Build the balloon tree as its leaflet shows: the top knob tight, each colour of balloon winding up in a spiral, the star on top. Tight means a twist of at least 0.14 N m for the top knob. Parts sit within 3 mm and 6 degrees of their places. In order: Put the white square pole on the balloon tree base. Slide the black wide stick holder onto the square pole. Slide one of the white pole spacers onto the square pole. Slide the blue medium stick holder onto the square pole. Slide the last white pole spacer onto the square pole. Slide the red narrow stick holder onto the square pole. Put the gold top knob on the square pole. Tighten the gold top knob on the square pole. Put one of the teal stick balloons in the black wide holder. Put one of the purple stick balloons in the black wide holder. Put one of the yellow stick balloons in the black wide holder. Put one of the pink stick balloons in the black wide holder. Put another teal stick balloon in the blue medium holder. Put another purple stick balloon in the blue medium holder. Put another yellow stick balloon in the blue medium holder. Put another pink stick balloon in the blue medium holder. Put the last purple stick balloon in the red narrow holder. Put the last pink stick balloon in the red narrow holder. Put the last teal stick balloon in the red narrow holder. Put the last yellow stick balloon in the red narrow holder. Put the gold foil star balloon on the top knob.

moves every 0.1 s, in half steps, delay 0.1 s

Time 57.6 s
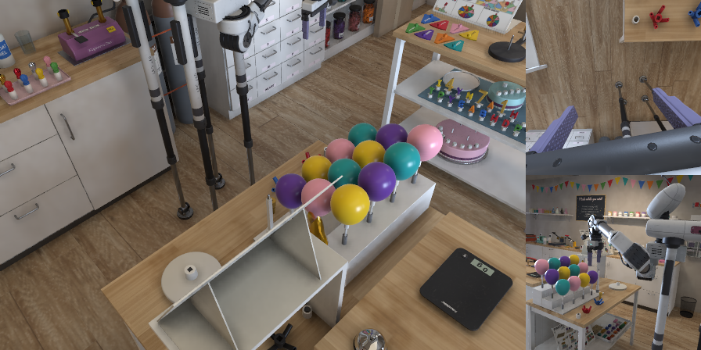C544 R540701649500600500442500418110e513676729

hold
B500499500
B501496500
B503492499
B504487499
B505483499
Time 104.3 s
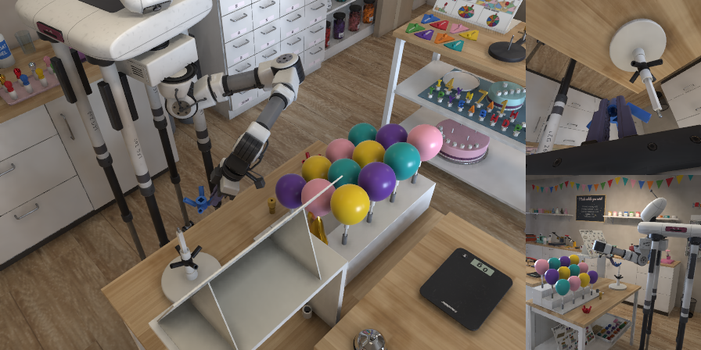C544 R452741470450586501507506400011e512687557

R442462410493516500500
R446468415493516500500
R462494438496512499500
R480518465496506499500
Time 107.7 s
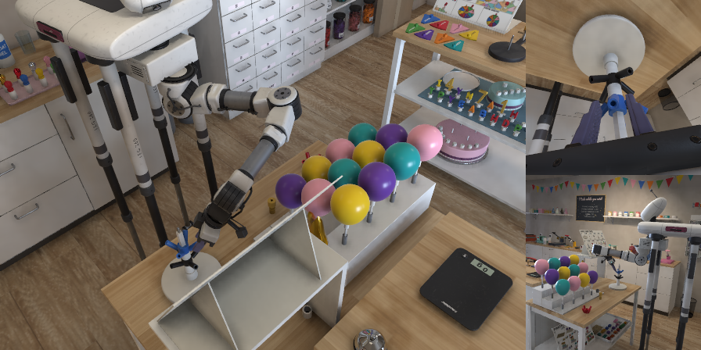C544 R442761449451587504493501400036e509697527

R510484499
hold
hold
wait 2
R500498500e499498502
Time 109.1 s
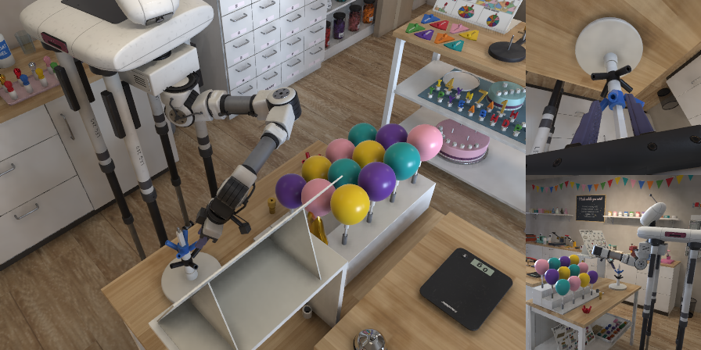C544 R444757449451587504493501400036e508699529

Re496522502
Re496522502
Re496522502
Re496524502
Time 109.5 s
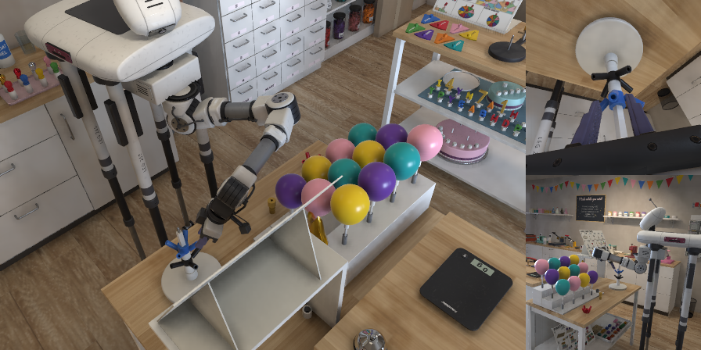C544 R444757449451587504493501400036e507704530

Re494524501
Re494524501
Re494524501
Re494524501
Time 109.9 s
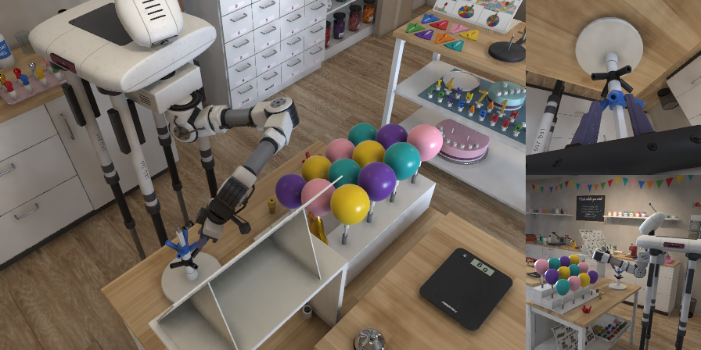C544 R444757449451587504493501400036e506709530

Re494520501
R498502499e496516499
Re497510501
hold
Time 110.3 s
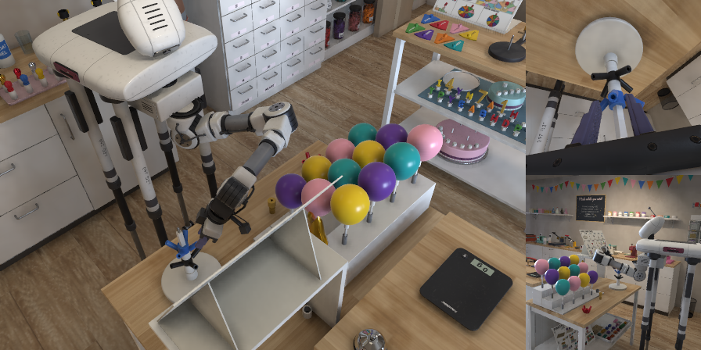C544 R444757449451587504493501400036e505713530

hold
hold
hold
R534512504500500486507e501502506
R568522507502498472500e503506507
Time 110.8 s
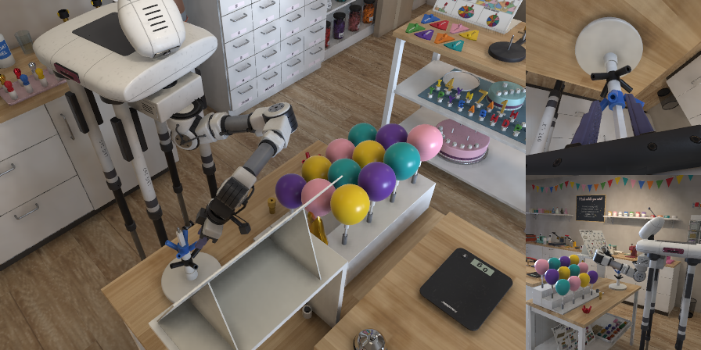C544 R444757449451587504493501400036e505713530

R585532509503498463500e503504509
R585538509502498461500e506508506
R586542512504498459500e503498509
R586542512504498459500
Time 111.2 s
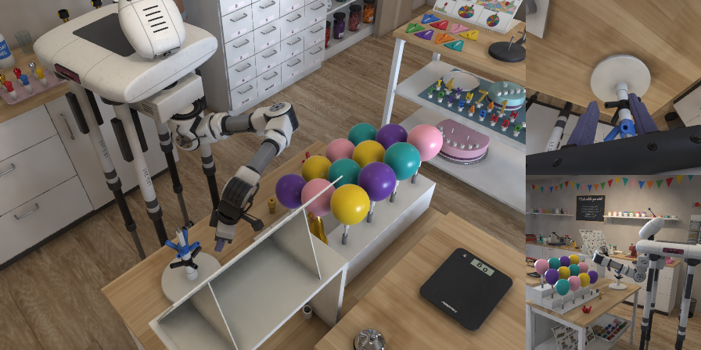C544 R459763451472596505495504400043e506715532

R583550510505496460500
R574558504505494460500e499502494
R563570499504490462500e502524482
R554580495505488465500e499524473
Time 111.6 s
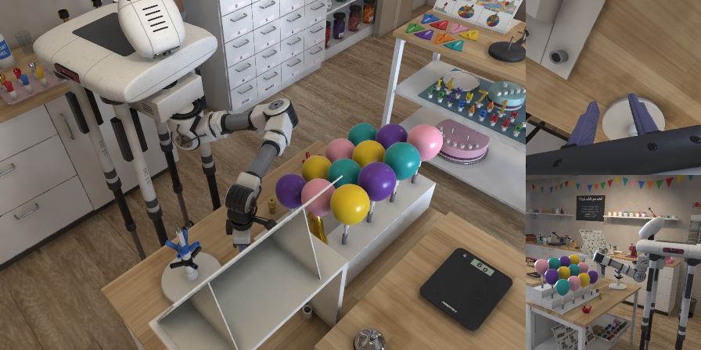C544 R477774453500600509500509400043e506713533

R544590491505486465500e492518461
R539594485505484465500
R537588474505480467500
R537576462504478469500
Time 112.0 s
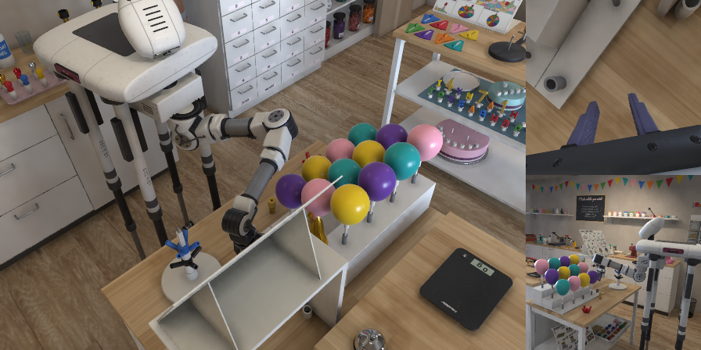C544 R487792451524596514512511401043e505718525

R542554449503478471500
R547534438502478475500
R551512424501478477500e450518420
R556496413500478478500
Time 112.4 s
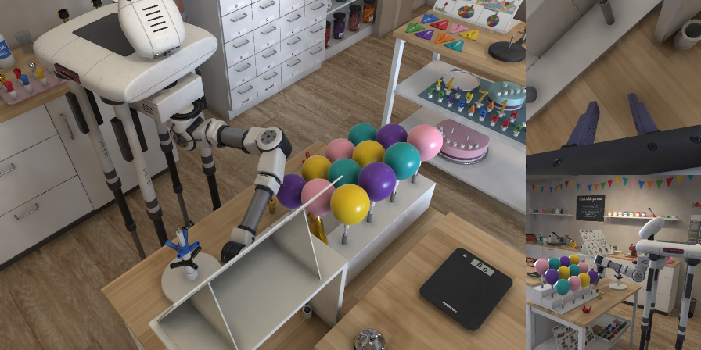C544 R496804441540589522530510405043e498724510

R558484404500476478500
R557480405499476480500
R551474417499480480500
R544472435500484483500
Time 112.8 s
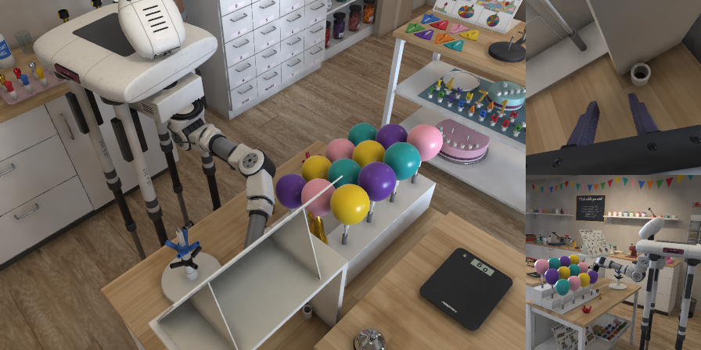C544 R508802422549582531547505412043e484731491

R525482464499490490500
R507494486
R502500497498500499500
hold
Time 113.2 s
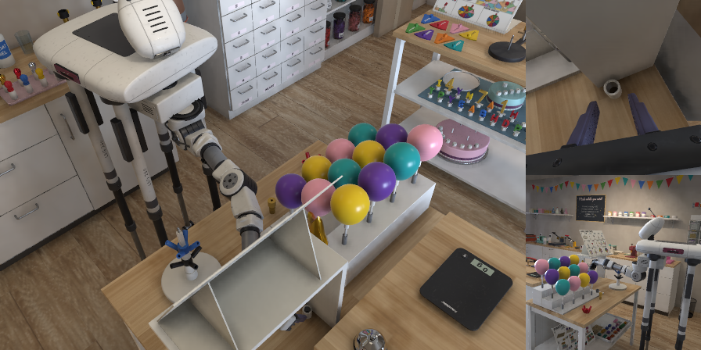C544 R514798414552578535555501416043e472737481

R502504501
R512516511
R525532520498500499500
R532540521
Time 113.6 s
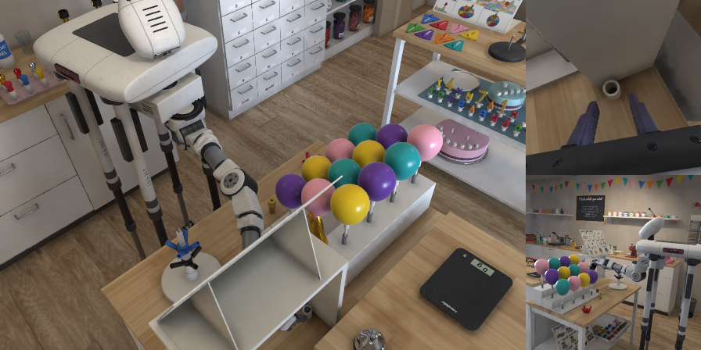C544 R515799414552578535555500416043e473737482

R527538518
R518530512
R515522510
R508512506
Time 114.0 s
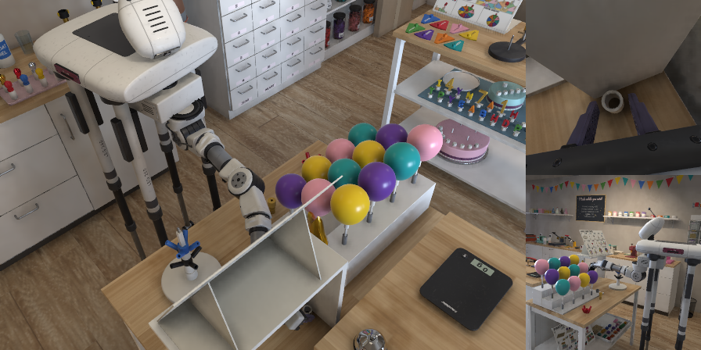C544 R520807418553578534555500416043e478740485

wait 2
R500500500500500500460
R500500500500500500460
R500500500500500500460
hold
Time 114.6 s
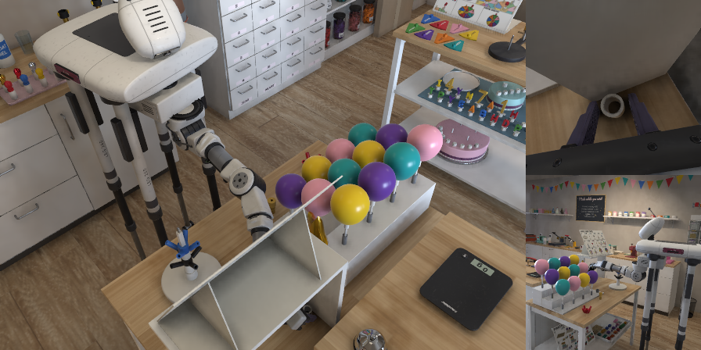C544 R521808419553578534555500416043e479741486

R500500500500500500460
hold
hold
hold
R500486500
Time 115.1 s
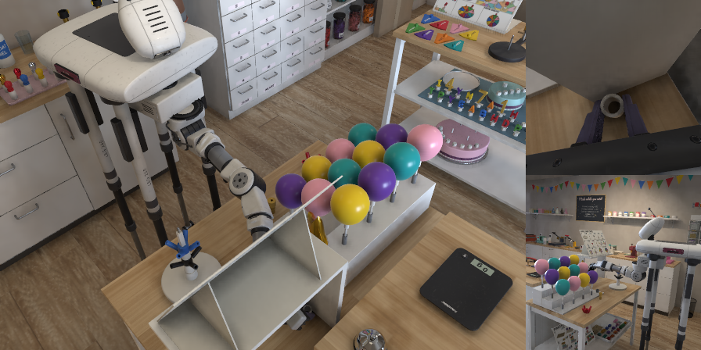C544 R521808419553578534555500416027e479741486

R500460500
R500454500
R500472500
hold
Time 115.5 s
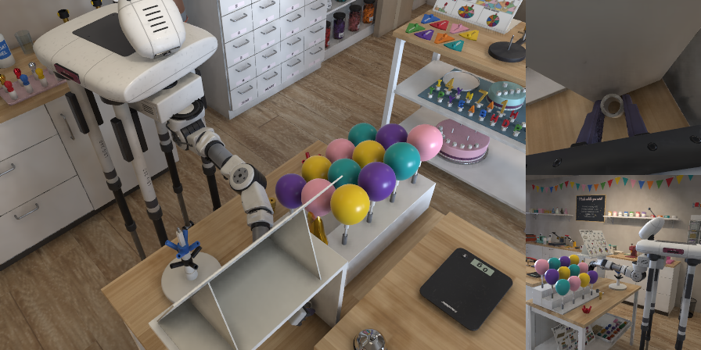C544 R521802419553578534555499416027e479737486

R500500500
hold
R485496504500504500500
R461490515500508500500
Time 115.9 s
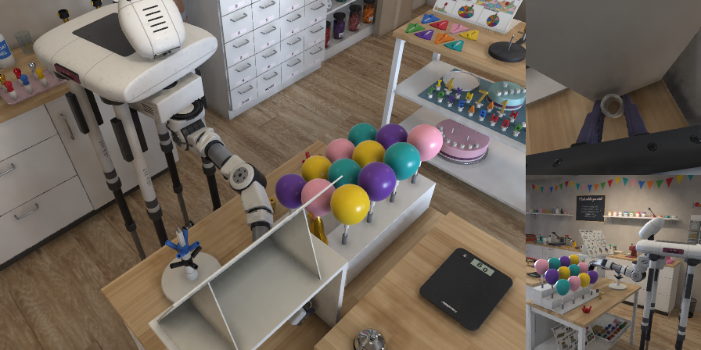C544 R521801419553578534555500416027e479737486

R447482532499518502500
R447480554499528504500
R453478567499534504500
R454478575501536503500
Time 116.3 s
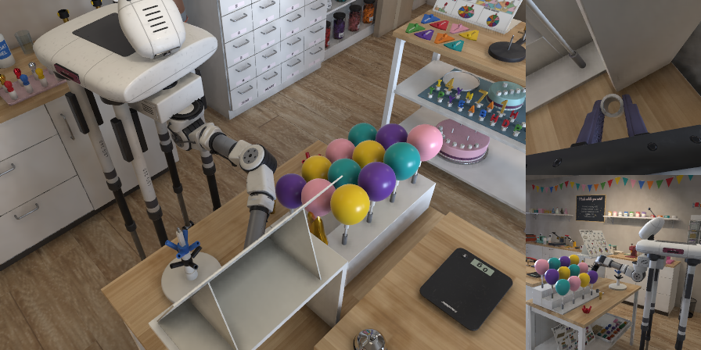C544 R511798427557579524540499409027e487726496

R452480579502538501500e543444582
R452480579503540499500e543466582
R451478576501536498500e546492579
R451476573501530498500e537494571
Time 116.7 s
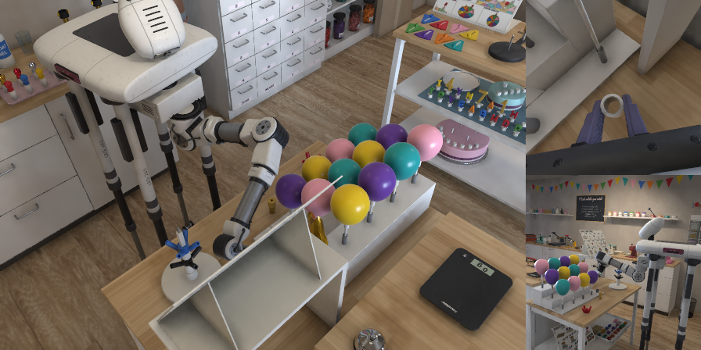C544 R501793443562578508513500401027e497715513

R457480560501522498500e522486553
R475490534501512498500
hold
hold
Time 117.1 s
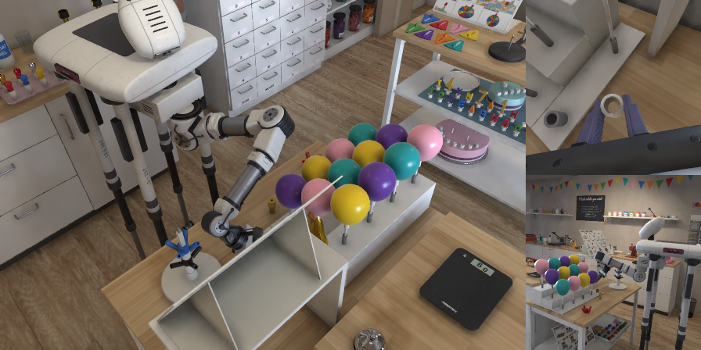C544 R493790453563578499500499400027e502712524

hold
R500496500
R500488500e500490500
R500476500e500476500
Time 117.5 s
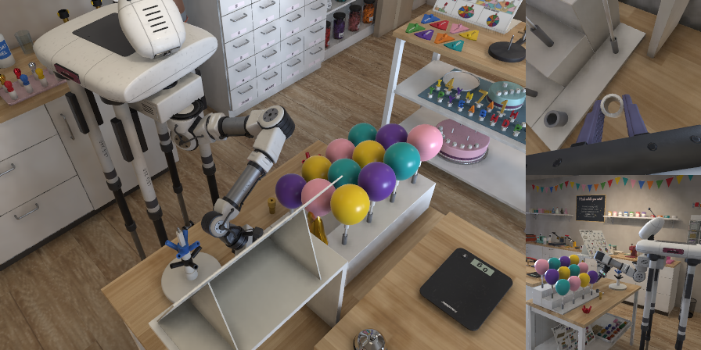C544 R494790453563578500500500400027e502712524

R500464500e500462500
R500452500e499454502
R500448500e499452502
R500450500e499454502
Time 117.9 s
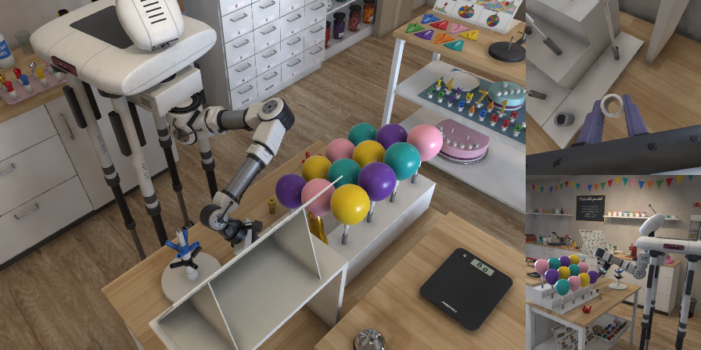C544 R494781453563578500500500400027e502705524

R501454498e499456502
R501460498e500460500
R500462500e500460500
R500464500e501462498
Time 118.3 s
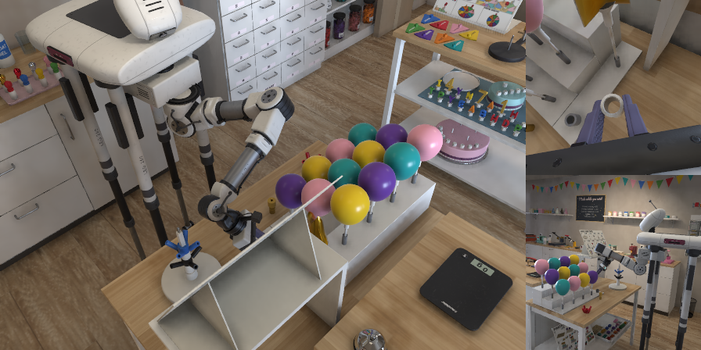C544 R494772453563578500500500400027e502696525

R500460500e500460500
R500460500e500460500
R500462500e500460500
R500462500e500460500
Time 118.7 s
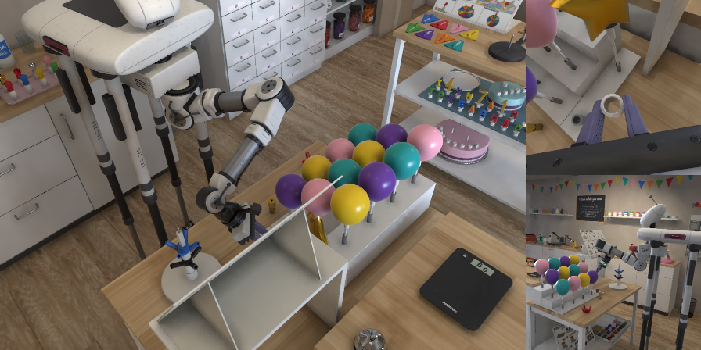C544 R494764453563578500500500400027e502688524

R500462500e500462500
R500464500e501464498
R500474500e502470497
hold
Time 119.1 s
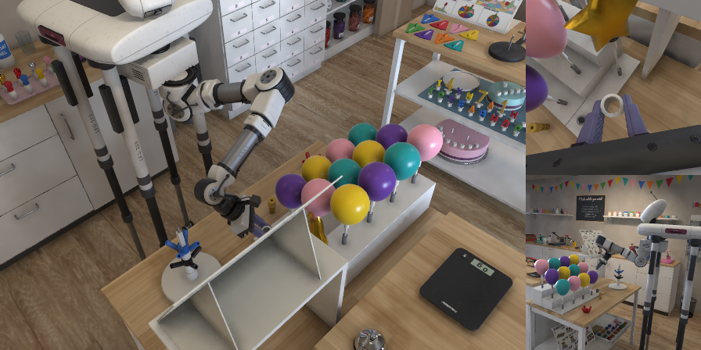C544 R494756453563578500500500400027e502680524

hold
hold
hold
hold
R478476504502510501500e502494508
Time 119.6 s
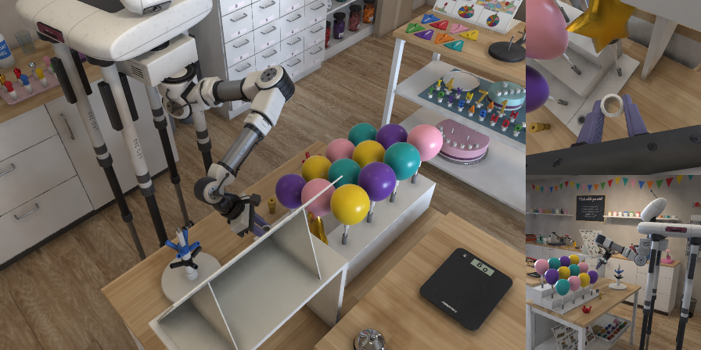C544 R494756453563578500500500400027e502678524

R454456508501520503500e508500517
R426454513499528504500e506498516
R409468516501534506500e498490506
R402472509502538504500e490482493
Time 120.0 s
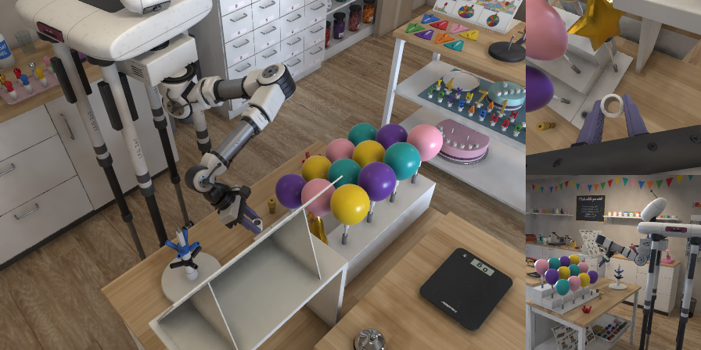C544 R485749454561579492488500401027e503677527

R402470499501540503500
R402466487501540503500e489504471
R404464478502540501500e491522460
R403468476500540500500e482514454
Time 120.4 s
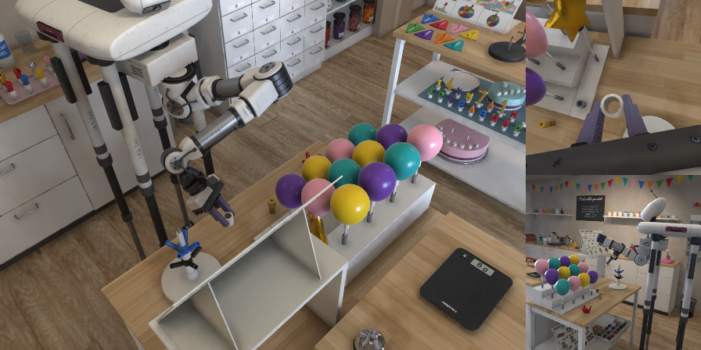C544 R464742454555580476460500408027e501675524

R401474479498540499500
R396480486497540498500
R396488490495538497500
R420506494498530496500
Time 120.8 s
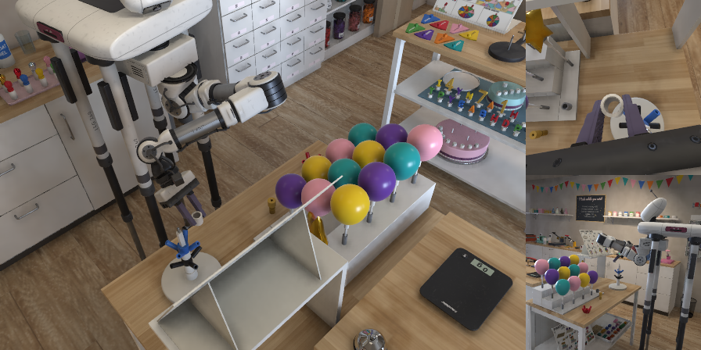C544 R444737450546579461435500424027e496675514

R447520496499520497500
R475518498500510500500
hold
hold
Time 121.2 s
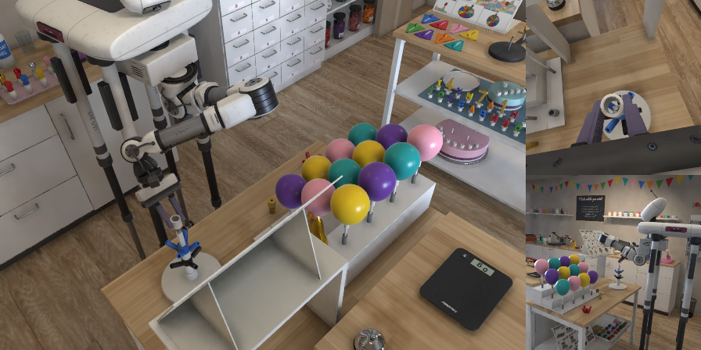C544 R431739449541578453424500435027e490675506

hold
R501508498
R502516497498500499500
R502524497
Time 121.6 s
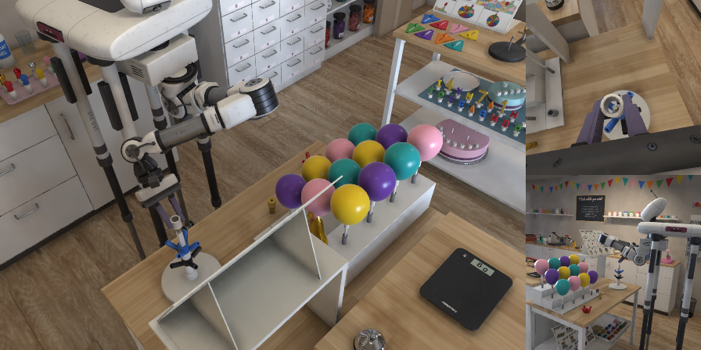C544 R431739449541578453424500435027e490676506

R501526498
R500528500
R500530500
R500540500e503526488
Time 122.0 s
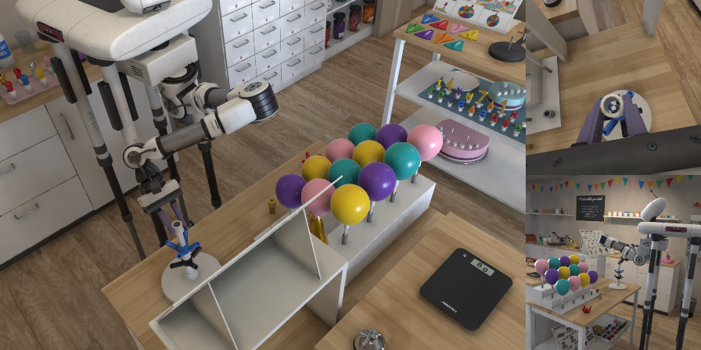C544 R431745449541577452424500435027e490678505

R500548500
R501564498
R501554498
R500540500
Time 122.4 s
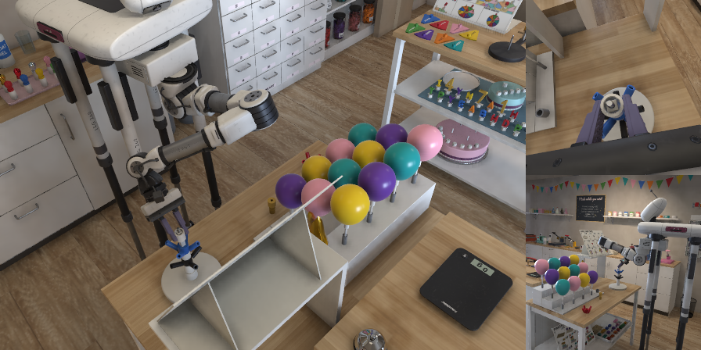C544 R431754449541578452424500435027e490683502

R498528499
R498516499
hold
hold
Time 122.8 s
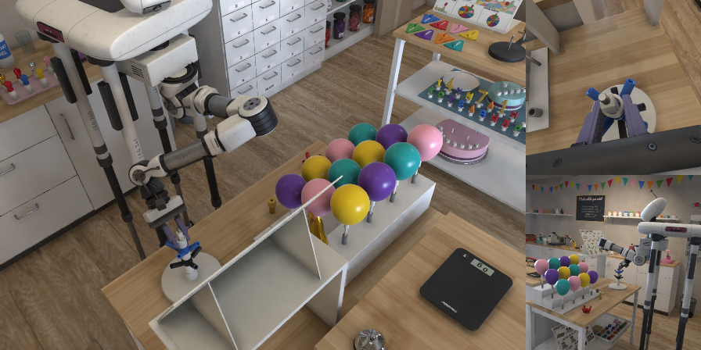C544 R431760449541577452424500435027e489686499

R500504500502500501516
hold
hold
hold
hold
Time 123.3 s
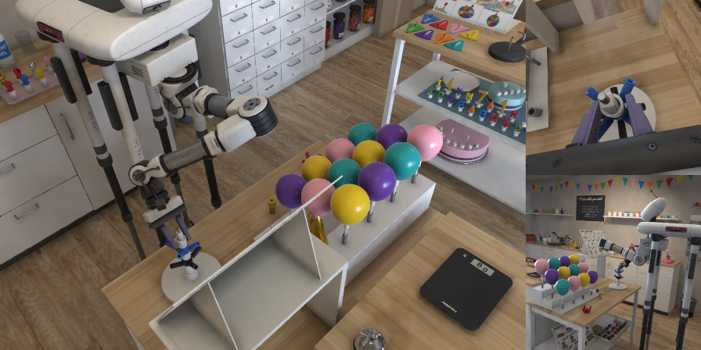C544 R431761449541577452424500435042e489686499

hold
R494488508
R484466520
R474442531500500500493
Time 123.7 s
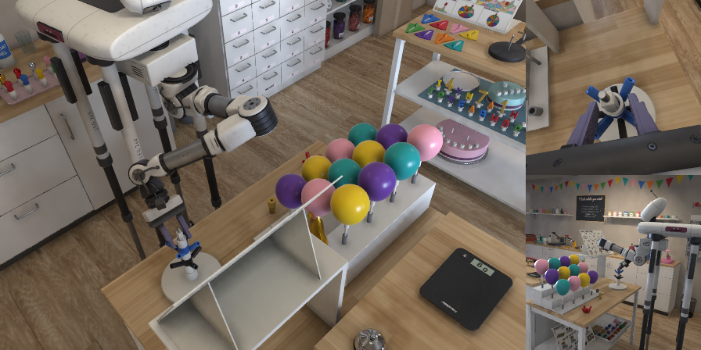C544 R430759450541578452424500435043e489686500

R472428534
R493430536503496502500
R526444544510488507500e534484547
R559460549515480510500
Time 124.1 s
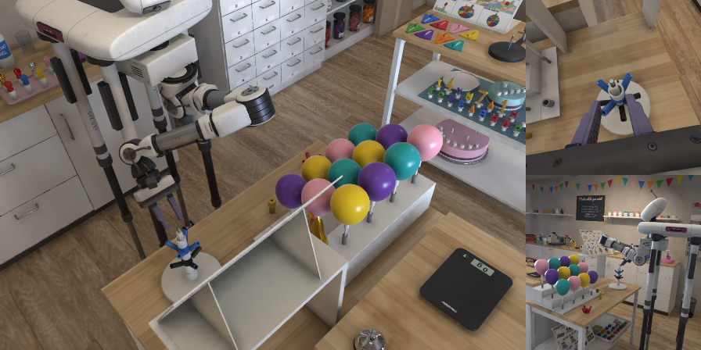C544 R427745457541579454425500434036e488679502

R580474554520476513500
R588480555522472515500
R591480554523472516500
R592480557524472514500e550520604
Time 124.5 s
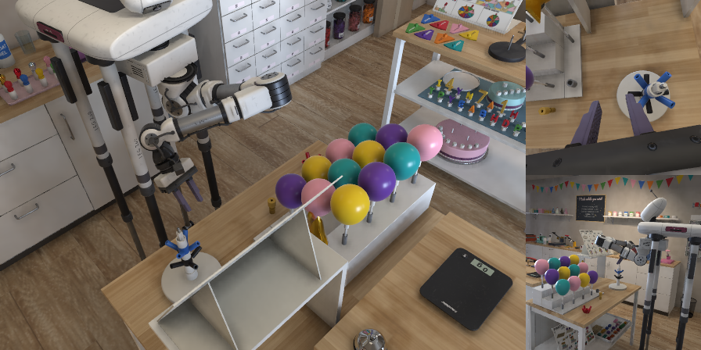C544 R443739469539588473438503422036e501679520

R591484559523472513500e540516604
R587488561520472513500e524486615
R585492564517472511500e514482615
R581498569516474508500
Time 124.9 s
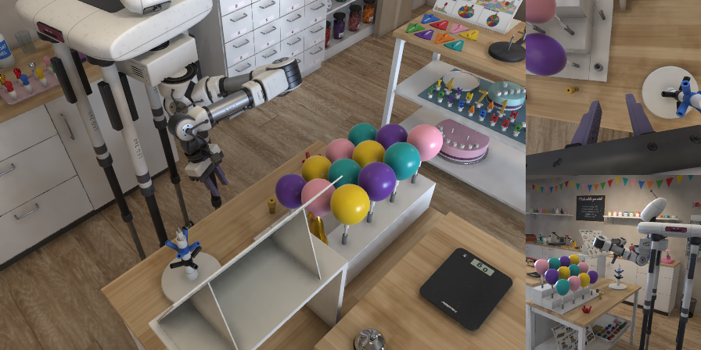C544 R462736481532594494454510412036e509681543

R577504571513474509500
R575510575512474508500
R572514580509474504500e486486614
R570518586508474503500e473480612
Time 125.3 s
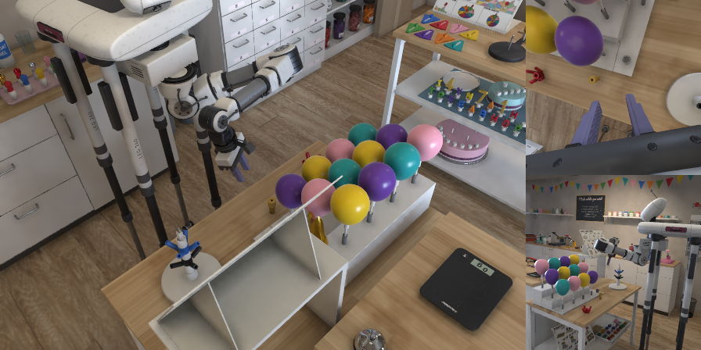C544 R478738497526596508470516406036e511683566

R566522588506474502500
R564528587505474503500
R564534584503476502500
R559538584503476499500
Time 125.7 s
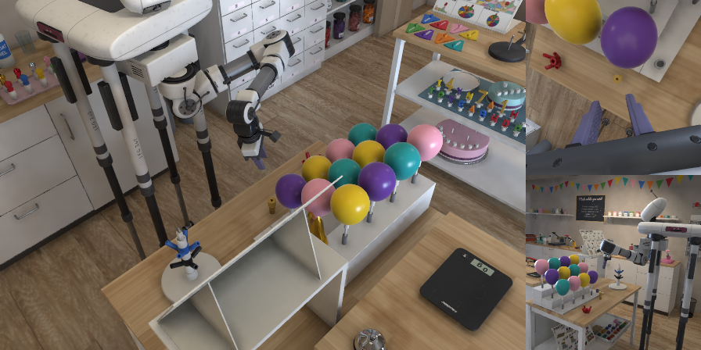C544 R492743515522596516488519403036e505683589

R555540583501476498500
R552546583497476498500
R549552581495478497500
R543558580495478497500
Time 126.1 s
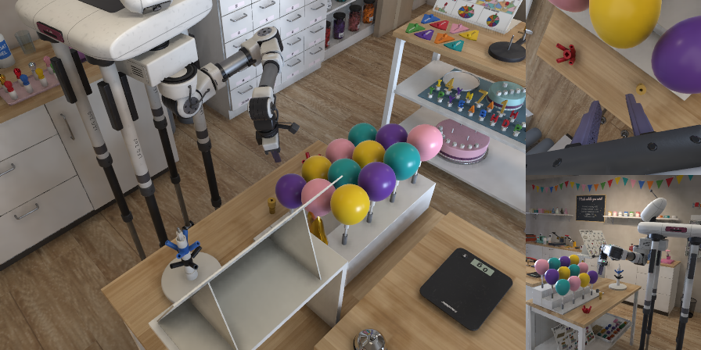C544 R503752533519596519505518402036e496690609

R541562578493478496500
R538566579492478494500
R538566579491478492500
R537568578491478492500
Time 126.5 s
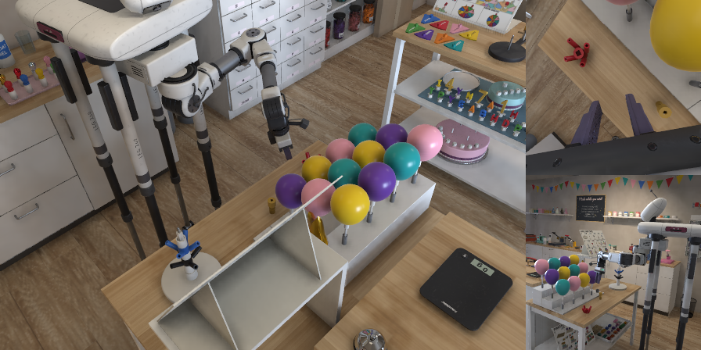C544 R512765549519597517521513403036e484698626

R537568578490478493500e430548554
R537570578490480493500e429550548
R537570578490480493500
R533570568492482494500
